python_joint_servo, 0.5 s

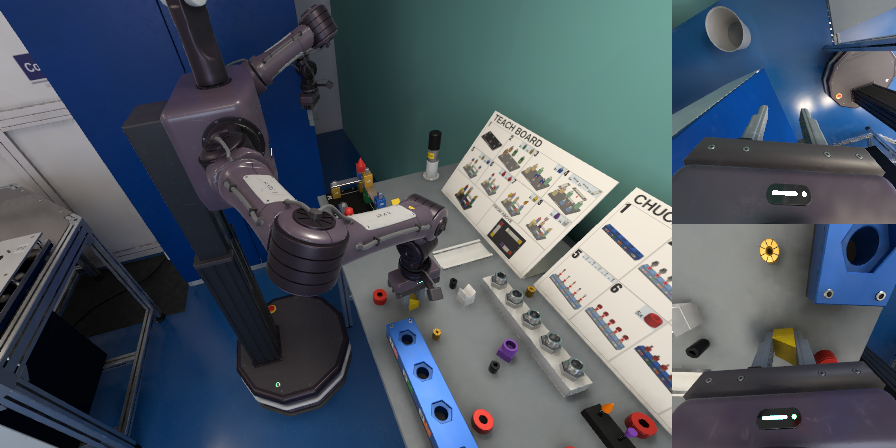R joints 103 73 -127 109 -65 -4 25, 395 -369 18, 0 0 -100, -99 -15 0, 27. L joints 115 3 106 108 65 18 -48, 322 532 143, -1 0 -100, -43 -90 0, 46. Torso joints 790. Base. Camera 180 -795 707, 10 74 -66, 97 -22 -11
right.servo_j([1.800, 1.282, -2.216, 1.903, -1.142, -0.074, 0.433])
right.gripper.move(0.027)
left.servo_j([2.001, 0.059, 1.856, 1.885, 1.139, 0.321, -0.830])
left.gripper.move(0.046)
torso.move(0.790)
base.move(0.000, 0.000, 0.000)

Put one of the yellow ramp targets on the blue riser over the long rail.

right.servo_j([1.799, 1.280, -2.215, 1.907, -1.143, -0.075, 0.438])
right.gripper.move(0.000)
